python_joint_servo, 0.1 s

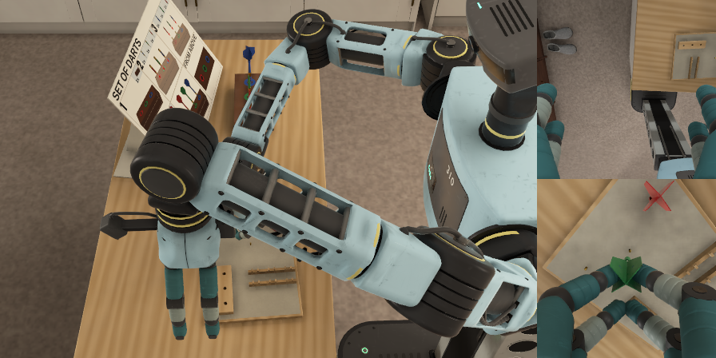R joints 84 34 -98 99 -97 80 108, 465 -106 90, 1 0 -100, -74 67 -1, 5, tips 18 -10 131, 19 11 131, -19 5 131, -19 -8 131. L joints 144 23 -128 47 -47 115 -73, 502 269 525, 0 0 -100, 0 -100 0, 112, tips 19 66 131, 19 -66 131, -19 -66 131, -19 66 131. Torso joints 731. Base. Camera 423 666 1194, -1 -63 -78, -100 3 -1
right.servo_j([1.466, 0.591, -1.710, 1.720, -1.699, 1.388, 1.880])
right.gripper.move(0.005)
right.move_thumb(0.018, -0.010, 0.131)
right.move_index(0.019, 0.011, 0.131)
right.move_middle(-0.019, 0.005, 0.131)
right.move_ring(-0.019, -0.008, 0.131)
left.servo_j([2.515, 0.409, -2.235, 0.820, -0.819, 2.013, -1.282])
left.gripper.move(0.112)
left.move_thumb(0.019, 0.066, 0.131)
left.move_index(0.019, -0.066, 0.131)
left.move_middle(-0.019, -0.066, 0.131)
left.move_ring(-0.019, 0.066, 0.131)
torso.move(0.731)
base.move(0.000, 0.000, 0.000)

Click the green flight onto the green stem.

right.servo_j([1.550, 0.697, -1.645, 1.792, -1.606, 1.486, 1.830])
right.gripper.move(0.000)
right.move_thumb(0.018, -0.008, 0.130)
right.move_index(0.019, 0.006, 0.129)
right.move_middle(-0.019, 0.000, 0.129)
right.move_ring(-0.019, -0.003, 0.129)
